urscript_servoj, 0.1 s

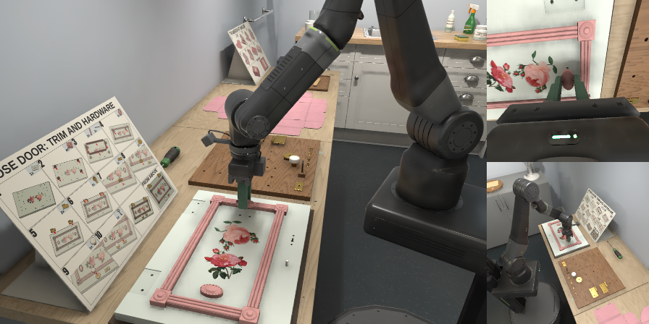R joints -49 41 96 0 43 29, 403 301 52, 0 0 -100, 35 -94 0, 24. Torso joints 501. Base. Camera -24 922 545, 51 -73 -46, -82 -57 0
servoj([-0.8623, 0.7144, 1.6837, 0.0018, 0.7433, 0.5022])
rq_move(200)
set_torso([0.501])
set_base([0.000, 0.000, 0.0000])

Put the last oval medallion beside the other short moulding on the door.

servoj([-0.8633, 0.7477, 1.6904, 0.0017, 0.7038, 0.5011])
rq_move(254)
set_base([0.000, 0.000, -0.0003])
